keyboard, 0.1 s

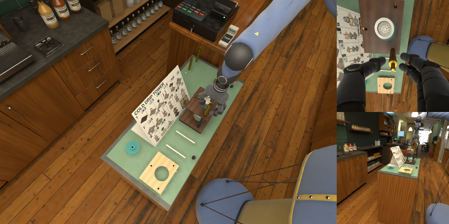R 269 772 449, 1 100 1, 82 0 -57, 35, tips 0 -30 176, 15 28 178, -15 28 178. Base. Camera 1910, 7 88 47, 100 -8 0

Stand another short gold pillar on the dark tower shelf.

> d1 r9
